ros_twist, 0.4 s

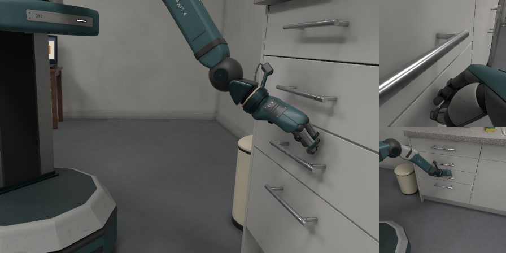R 813 176 546, 38 60 -70, 84 -55 -1, 6, tips 15 36 124, 21 57 125, 4 57 125. Camera 971 -557 738, -53 82 -23, 83 55 5

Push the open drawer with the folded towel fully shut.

twist: {linear: {x: -0.073, y: -0.076, z: 0.052}, angular: {x: -0.08, y: 0.08, z: -0.03}}
gripper: {position: 0.042}
thumb: {thumb_x: 0.000, thumb_y: -0.035, thumb_z: 0.000}
index: {index_x: 0.000, index_y: 0.038, index_z: -0.002}
middle: {middle_x: 0.000, middle_y: 0.033, middle_z: 0.000}
